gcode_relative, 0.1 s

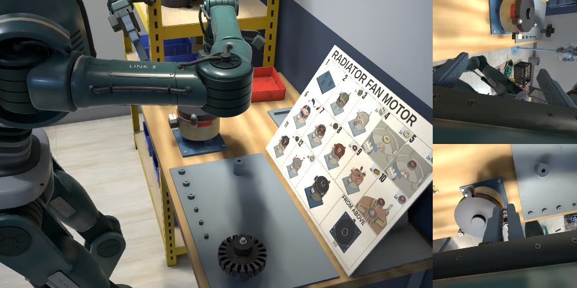R 428 -34 161, 0 0 -100, -1 -100 0, 9. L 289 247 178, 19 -79 -59, -24 -62 75, 110. Base. Camera 139 -965 711, 24 78 -57, 96 -29 1

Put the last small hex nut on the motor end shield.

T1 G91 G1 X5.3 Y13.9 Z-1.2 A0.0 B0.0 C0.0 S6.4
